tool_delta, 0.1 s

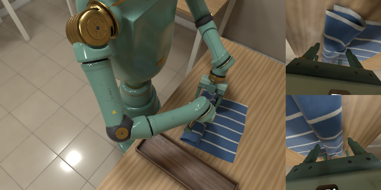R 252 841 435, 23 91 36, -89 4 45, 90. L 291 842 502, -17 91 -39, 89 -3 -45, 85. Base. Camera 878, 0 84 54, 100 0 0

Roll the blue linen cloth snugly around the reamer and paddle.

R504499513497500501500 L505499512502500499500
